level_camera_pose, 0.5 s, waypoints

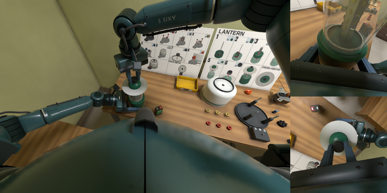R -48 341 333, 0 100 1, -86 0 -50, 28. L -44 526 334, 91 37 17, 19 0 -98, 90. Base. Head 0 55. Camera 551, 0 82 57, 100 0 0
R488585333500600501414500450028 L489632334591537517519500402090 B500500500 E500500

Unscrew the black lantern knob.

R488586333500600500479500402000 L489632334591538517518500402080
